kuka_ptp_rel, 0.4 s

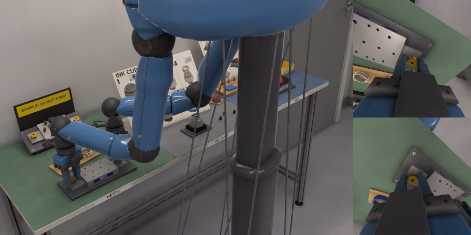R joints -46 20 73 0 -93 -168, 412 127 43, 0 0 -100, -56 83 0, 33. L joints 16 4 94 0 -98 168, 448 323 44, 0 0 -100, -7 100 0, 33. Torso joints 834. Base. Camera -652 948 968, 58 -64 -50, -76 -65 -5

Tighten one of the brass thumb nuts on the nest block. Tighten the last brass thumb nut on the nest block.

R: PTP_REL {A1 0.01, A2 0.08, A3 -0.15, A4 0.00, A5 0.08, A6 0.25}
R: GRIP(0.1)
L: PTP_REL {A1 0.01, A2 0.06, A3 -0.14, A4 0.00, A5 0.06, A6 0.22}
L: GRIP(0.1)
